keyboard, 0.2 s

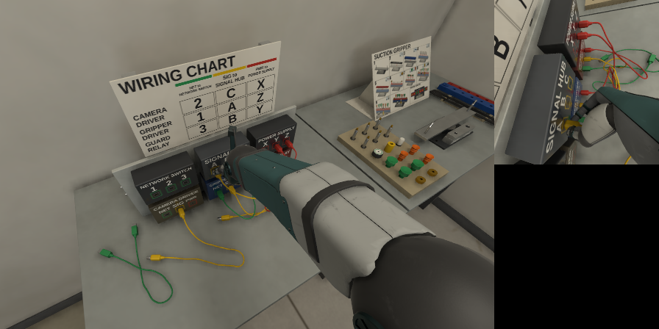R -86 535 438, -75 53 39, 64 72 27, 1, tips 13 37 123, 16 60 125, 7 45 63. Base. Head 53 49. Camera 698, 0 75 66, 100 0 0

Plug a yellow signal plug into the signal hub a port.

> d1 s1 x1
